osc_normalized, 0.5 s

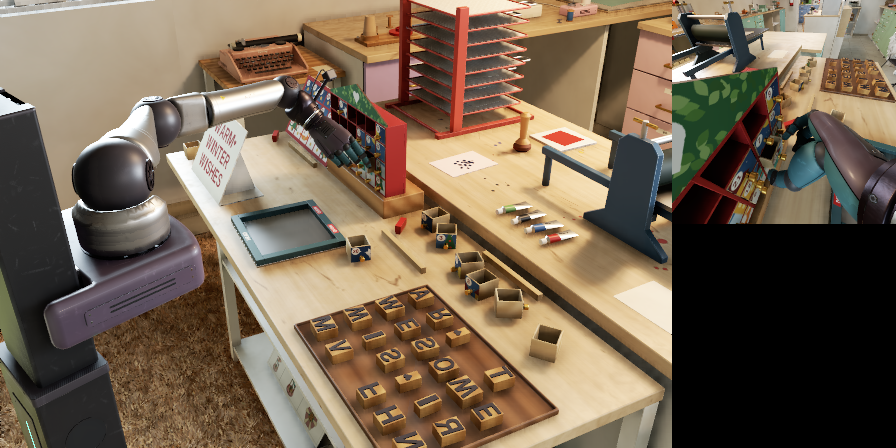R 727 155 128, 59 -16 -80, -28 -96 -1, 34, tips 15 13 124, 16 80 125, 7 44 73, -10 39 64, -22 40 57. Base. Camera -316 -928 788, 58 65 -49, 74 -67 -3

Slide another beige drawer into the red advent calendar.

[-0.026, 0.008, 0.001, 0.000, 0.000, 0.000, 0.35, -0.001, 0.024, -0.001, 0.000, -0.026, 0.000, 0.000, 0.001, 0.007, 0.000, 0.006, 0.003, 0.004, -0.001, 0.013, 0.000, 0.000, 0.000]
